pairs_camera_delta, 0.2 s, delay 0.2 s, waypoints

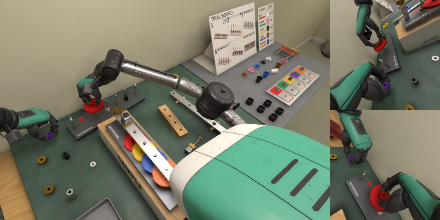R -268 -31 686, -8 65 75, -93 -33 18, 16, tips 14 31 125, 25 62 125, 7 61 125, -10 43 56, -22 42 50. L -395 85 627, -8 66 75, -48 63 -61, 11, tips 15 -33 125, 24 -58 126, 6 -59 126, -10 -41 59, -21 -40 53. Base. Camera 621, 8 -66 -75

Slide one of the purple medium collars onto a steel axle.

R: position x=+0 y=+4 z=+3 grip=-14 thumb thumb_x=+1 thumb_y=+10 thumb_z=-2 index index_x=-1 index_y=-5 index_z=-1 middle middle_x=+0 middle_y=-3 middle_z=-1 ring ring_x=+0 ring_y=-1 ring_z=+0 little little_x=+0 little_y=+0 little_z=+0 | L: position x=+0 y=+0 z=+0 rotation rx=+0.1 ry=-0.2 rz=-0.2 grip=-11 thumb thumb_x=+1 thumb_y=-8 thumb_z=-2 index index_x=-1 index_y=+3 index_z=-1 middle middle_x=+0 middle_y=+4 middle_z=-2 ring ring_x=+1 ring_y=+0 ring_z=+1 little little_x=+1 little_y=+0 little_z=+0 | base forward=+0 left=+0 turn_left=+0.0
